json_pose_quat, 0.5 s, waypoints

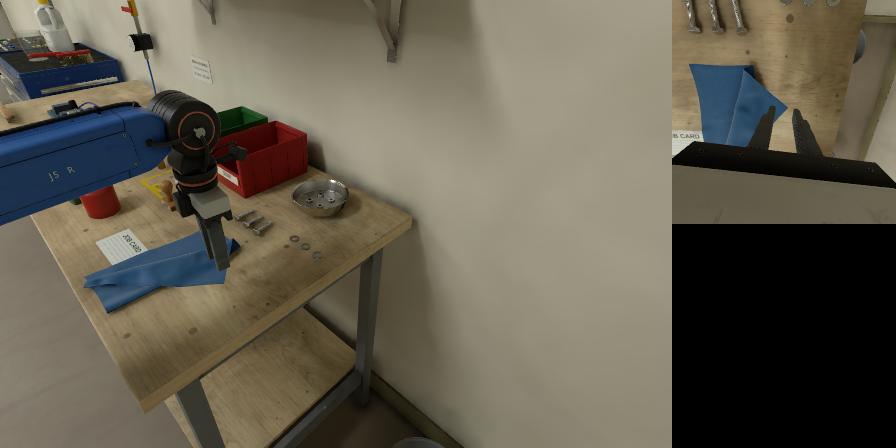R 603 -408 62, 1 -1 -100, -78 -62 0, 32. Camera 54 -641 544, 81 0 -59, 0 -100 0
{"arm": {"position": [0.603, -0.408, 0.062], "rotation": [0.001, 0.900, -0.435, 0.004], "gripper": 0.032}}

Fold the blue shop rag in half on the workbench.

{"arm": {"position": [0.608, -0.396, 0.015], "rotation": [0.001, 0.942, -0.336, 0.002]}}
